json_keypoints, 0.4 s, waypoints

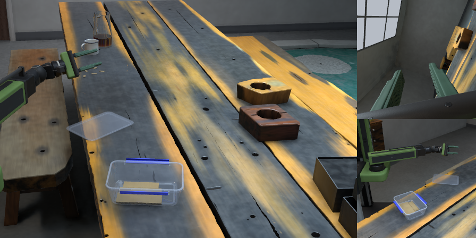R 811 40 269, 80 -57 19, -16 -50 -85, 47. Camera -810 -1292 969, 79 44 -43, 51 -86 4
{"arm": {"points": [714.7, 108.5, 246.3, 816.2, 57.1, 297.2, 805.8, 23.7, 240.1]}}

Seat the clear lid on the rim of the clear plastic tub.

{"arm": {"points": [643.1, 167.2, 233.3, 705.8, 68.4, 271.7, 701.0, 59.7, 217.6]}}
